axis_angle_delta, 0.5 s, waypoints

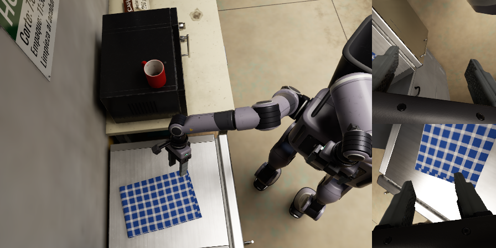R 526 -423 1105, 40 22 -89, -11 -95 -29, 55. L 279 -16 1312, 0 0 -100, 0 100 0, 94. Camera 716 -136 2242, -28 -30 -91, -64 76 -6

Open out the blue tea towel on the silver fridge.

right position: 3.9 4.7 -7.9; rotation: -0.15 -0.32 0.93 43.2; gripper: 4.8
left position: 0.0 0.0 0.0
